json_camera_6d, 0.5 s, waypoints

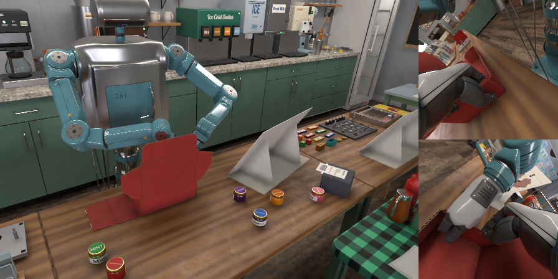R -82 127 1141, -2 91 41, 93 -14 34, 0, tips 14 47 122, 20 52 125, 4 44 123. L -118 143 1221, -4 90 44, 85 -20 49, 5, tips 16 -40 123, 21 -60 125, 5 -60 125. Base. Camera 706, 4 -90 -44
{"right": {"position": [-0.082, 0.127, 1.141], "rotation": [-0.370, -0.385, 0.845, 0.929, -0.135, 0.344], "gripper": 0.000, "thumb": [0.014, 0.047, 0.122], "index": [0.020, 0.052, 0.125], "middle": [0.004, 0.044, 0.123]}, "left": {"position": [-0.118, 0.143, 1.221], "rotation": [-0.529, -0.388, 0.755, 0.848, -0.202, 0.491], "gripper": 0.005, "thumb": [0.016, -0.040, 0.123], "index": [0.021, -0.060, 0.125], "middle": [0.005, -0.060, 0.125]}, "base": [0.000, 0.000, 0.000]}

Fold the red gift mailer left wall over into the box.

{"right": {"position": [-0.084, 0.112, 1.133], "rotation": [-0.370, -0.386, 0.845, 0.929, -0.129, 0.348], "gripper": 0.000, "thumb": [0.019, 0.069, 0.110], "index": [0.020, 0.032, 0.115], "middle": [0.005, 0.041, 0.121]}, "left": {"position": [-0.117, 0.143, 1.220], "rotation": [-0.530, -0.387, 0.755, 0.847, -0.204, 0.491], "gripper": 0.000, "thumb": [0.017, -0.048, 0.120], "index": [0.020, -0.054, 0.123], "middle": [0.005, -0.057, 0.123]}, "base": [0.000, 0.000, 0.000]}
